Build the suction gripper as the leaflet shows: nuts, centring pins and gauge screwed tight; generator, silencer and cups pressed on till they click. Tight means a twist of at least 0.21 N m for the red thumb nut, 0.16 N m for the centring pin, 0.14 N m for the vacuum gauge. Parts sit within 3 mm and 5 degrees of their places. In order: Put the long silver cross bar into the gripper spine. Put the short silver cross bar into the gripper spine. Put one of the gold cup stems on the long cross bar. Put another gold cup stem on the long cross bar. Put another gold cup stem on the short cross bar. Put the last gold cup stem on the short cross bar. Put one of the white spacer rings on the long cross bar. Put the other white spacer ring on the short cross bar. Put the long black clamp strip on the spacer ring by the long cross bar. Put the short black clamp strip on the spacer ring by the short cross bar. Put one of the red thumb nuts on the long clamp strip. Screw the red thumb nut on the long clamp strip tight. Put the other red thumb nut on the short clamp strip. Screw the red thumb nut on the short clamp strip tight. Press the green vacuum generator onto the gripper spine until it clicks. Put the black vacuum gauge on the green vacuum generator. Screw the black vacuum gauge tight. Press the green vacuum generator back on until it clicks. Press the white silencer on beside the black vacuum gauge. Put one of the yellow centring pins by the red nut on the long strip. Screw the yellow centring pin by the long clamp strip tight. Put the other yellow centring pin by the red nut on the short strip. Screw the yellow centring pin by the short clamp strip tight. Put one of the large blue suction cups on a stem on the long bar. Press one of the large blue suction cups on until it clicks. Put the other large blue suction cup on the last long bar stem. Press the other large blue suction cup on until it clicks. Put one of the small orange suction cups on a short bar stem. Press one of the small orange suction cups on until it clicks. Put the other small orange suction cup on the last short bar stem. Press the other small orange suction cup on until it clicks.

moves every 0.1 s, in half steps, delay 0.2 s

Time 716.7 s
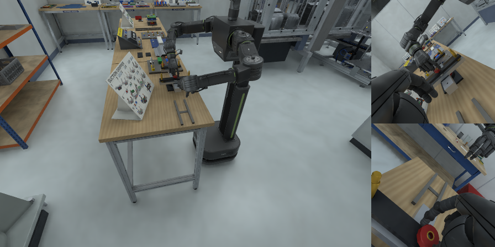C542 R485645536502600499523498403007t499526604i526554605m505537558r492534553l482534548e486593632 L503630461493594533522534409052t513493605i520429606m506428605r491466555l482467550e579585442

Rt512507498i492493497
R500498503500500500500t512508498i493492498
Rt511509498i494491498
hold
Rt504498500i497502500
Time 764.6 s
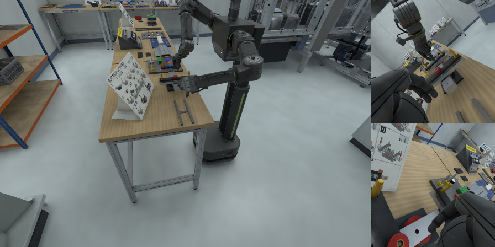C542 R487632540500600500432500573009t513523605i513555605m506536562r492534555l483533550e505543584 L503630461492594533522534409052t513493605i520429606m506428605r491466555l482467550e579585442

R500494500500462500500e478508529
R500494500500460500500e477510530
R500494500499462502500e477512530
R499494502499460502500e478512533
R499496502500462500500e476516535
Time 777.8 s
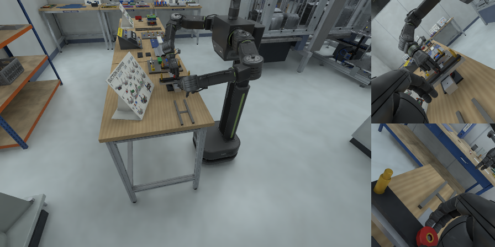C542 R485645536501600500539500408025t513520604i520557605m505558605r492534548l482533544e484578626 L503630461493594533522534409052t513493605i520429606m506428605r491466555l482467550e579584442

R500498503500510500500t500520494i499490497
R500498503500512500500t500523493i499489497m500488496r499501499l500501500
R500498503499512502500t501520494i499490497m500489496
R500498503499512502500t501522493i498489497m499488495
R500498503500512500500t502525491i498488496m499486494r500501500
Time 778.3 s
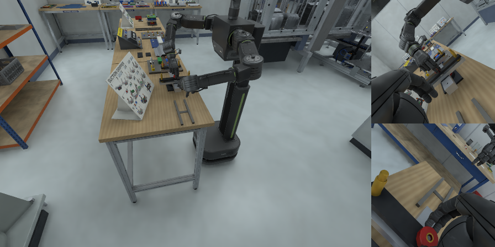C542 R485645536501600500531500405024t512520604i521557605m506558606r491535547l482535543e484576627 L503630461492594533522534409052t513493605i520429606m506428605r491466555l482467550e579584442

R500498503500512500500t503526491
R499498502500512500500m499485494
R499498502500512500500i498488496
R500498503500512500500
Re502484494
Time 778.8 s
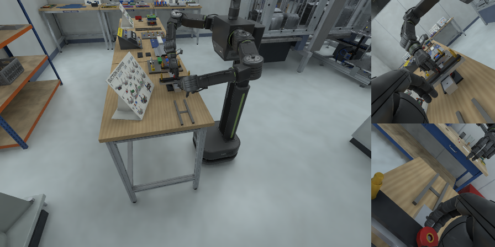C542 R485645536501600500523500403024t511521604i521556605m506558606r492536547l482535543e484574627 L503630461492594533522534409052t513493605i520429606m506428605r491466555l482467550e579584442

hold
Rt507526491
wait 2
R498498503500504500500
R498498503500506500500
R498496503500508500500
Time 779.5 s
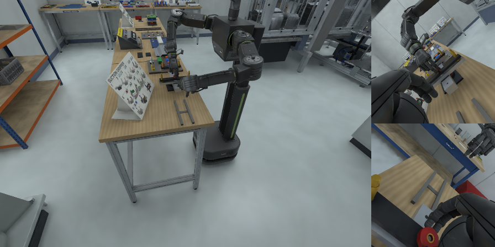C542 R486645536501600500520500402024t511521604i521556605m506558606r492536547l482535543e485572626 L503630461492594533522534409052t513493605i520429606m506428605r491466555l482467550e579585442

R498496503499508502500
R496496502499510502500t508526491
hold
R496496502500508500500
hold
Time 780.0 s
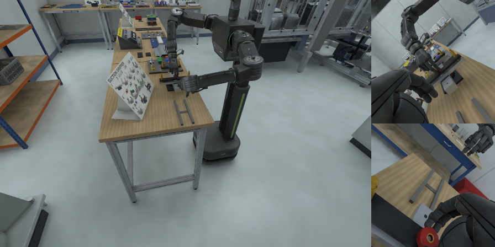C542 R485645536501600500515500401024t511521604i521556605m506558606r492536547l482535543e485570626 L503630461492594533522534409052t513493605i520429606m506428605r491466555l482467550e579585442

hold
Rt509526490
hold
hold
hold
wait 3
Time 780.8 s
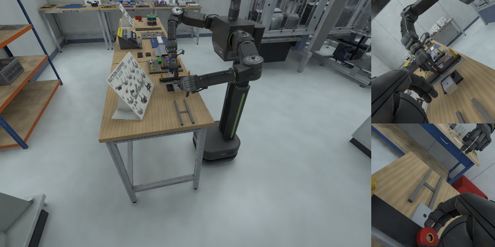C542 R485645536501600500513500401023t514521604i521556605m507558606r492536547l482535543e485569626 L503630461492594533522534409052t513493605i520429606m506428605r491466555l482467550e579585442

hold
hold
hold
hold
hold
hold
Rt508526490i497488496m499484493
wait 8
R500500503500500500500
hold
hold
hold
R500498503
R500498503500500500500
hold
hold
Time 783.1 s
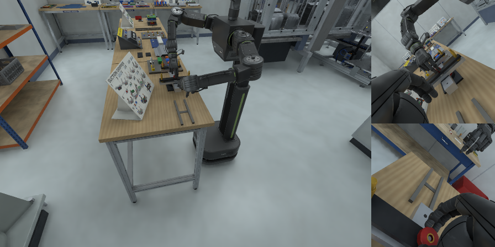C542 R486645536501600500514500401023t514521604i520556605m507558605r492536547l482535543e485569626 L503630461492594533522534409052t513493605i520429606m506428605r491466555l482467550e579585442

hold
R503498502500500500500
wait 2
R500498503
Rt505520494i498491498m499488496
Rt502507499i499497500m499496499
Rt500499500i500501500m500501500
Rt500499500m500501500
Rt501499500i500502500m500502500
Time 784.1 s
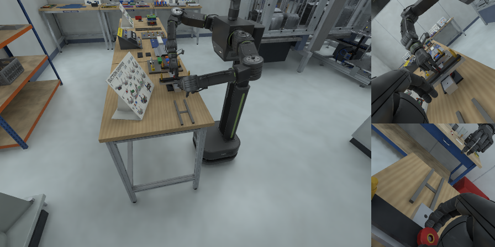C542 R486645536501600500515500401025t514520605i520556605m506559606r492536547l482535543e485570626 L503630461492594533522534409052t513493605i520429606m506428605r491466555l482467550e579585442

Rt501498500i500502500m500502500
Rt500494500i500506500m500505500r500499501l500500501
R503500502t499490500i500512500m500508500r500499504l500499503
Rt499493500i500509500r500499503
Ri500505500m499504499r500499506l501498503
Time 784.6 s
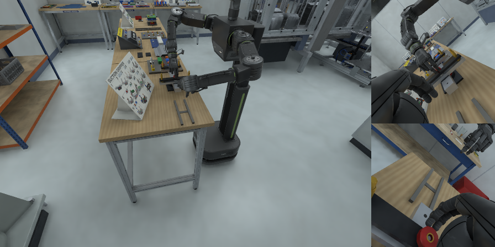C542 R485645536501600500515500401038t514514605i520563605m506565606r492535548l482535544e485570626 L503630461493594533522534409052t513493605i520429606m506428605r491466555l482467550e579585442

Rl501499503
Rl500499503
Rr500500502l500500503
hold
hold
hold
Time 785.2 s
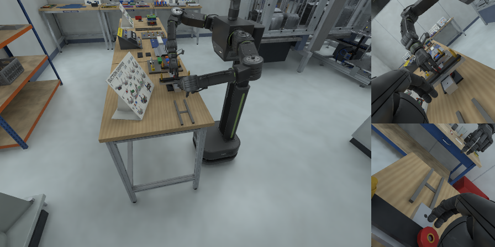C542 R486645536501600500515500401046t513510605i520569605m505569605r492534555l482533550e485570626 L503630461493594533522534409052t513493605i520429606m506428605r491466555l482467550e579585442

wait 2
R499482504499504502500
R496464505
R496444505
R498436506500502500500
R498442516500502500500
R495458534500504500500e509478534
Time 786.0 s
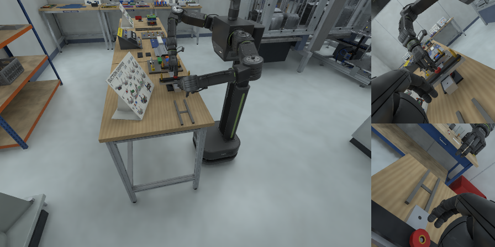C542 R485637536500600500513500401046t513510605i520569605m505569605r492534555l482533550e486566628 L503630461493594533522534409052t513493605i520429606m506428605r491466555l482467550e579585442

R485472564500506500500e514484561
R476482595500510500500e521490586
R468486619499512502500
R466488632499516502500
R467496630500516500500
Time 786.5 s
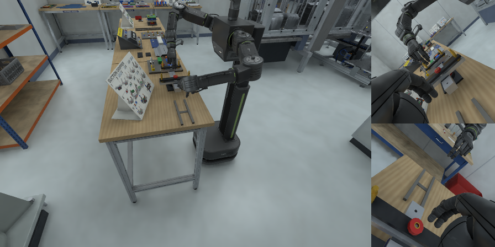C542 R481631550500600499507499400046t513510605i520569605m505569605r492534555l482533550e490562643 L503630461493594533522534409052t513493605i520429606m506428605r491466555l482467550e579585442

R472500621501518498500e547516600
R473504612503518500500e550514587
R474502608502520501500e552514581
R474502605502522501500e555518576
R472500604500524500500e556520572
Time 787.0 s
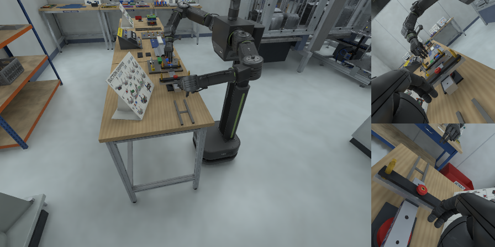C542 R474631576499600499494499400046t513510605i520569605m505569605r492534555l482533550e500566666 L503630461493594533522534409052t513493605i520429606m506428605r491466555l482467550e579585442

R472502604501526498500e558522566
R473502602501526498500
R473504602503524500500
R473504602502520501500
R470510603502518501500
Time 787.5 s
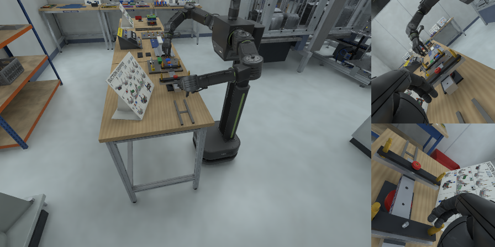C542 R468631598500600499476499403046t513510605i520569605m505569605r492534555l482533550e514571681 L503630461493594533522534409052t513493605i520429606m506428605r491466555l482467550e579585442

R470518600500518500500
R467528598501518498500
R468538596501518498500
R466544592502516501500
R466546589502514501500
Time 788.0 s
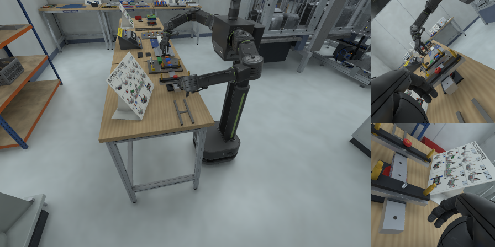C542 R461635619500600499463499407046t513510605i520569605m505569605r492534555l482533550e524577688 L503630461492594533522534409052t513493605i520429606m506428605r491466555l482467550e579585442

R466546582502512501500
R470544573502512501500
R478536556
R484526541502506501500
R490514523
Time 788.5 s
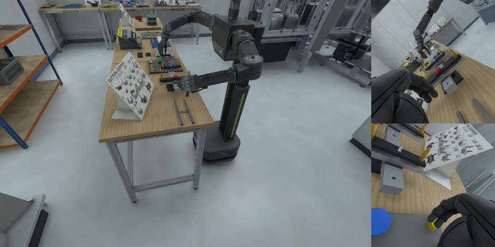C542 R454645636500600499454499411046t513510605i520569605m505569605r492534555l482533550e526580689 L503630461493594533522534409052t513493605i520429606m506428605r491466555l482467550e579585442

hold
hold
hold
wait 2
R503500500
R504500498
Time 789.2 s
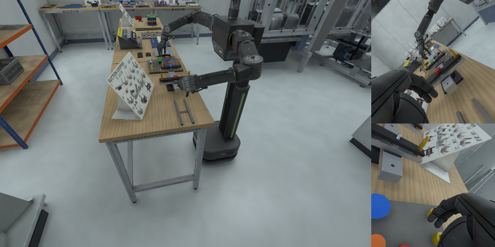C542 R453647639499600500453499412046t513510605i520569605m505569605r492534555l482533550e526581689 L503630461493594533522534409052t513493605i520429606m506428605r491466555l482467550e579585442

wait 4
Rt500498501i499503501m500496499
Rt500492501i497510501m499483491
Rt499485500i495516500m499471476
Rt500483498i495516498m500473463
Rt500487498i495511498m501485467
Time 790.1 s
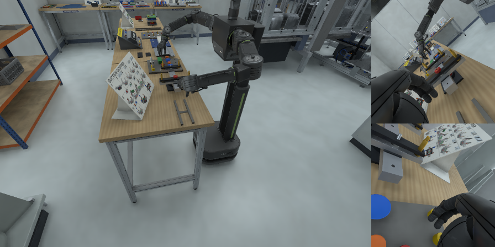C542 R453647639499600500453499412049t513505606i519575606m505558600r492534555l482533550e526581689 L503630461493594533522534409052t513493605i520429606m506428605r491466555l482467550e579585442

Rm501496484
Rm500498494
Rm500499497
Rm500500497
hold
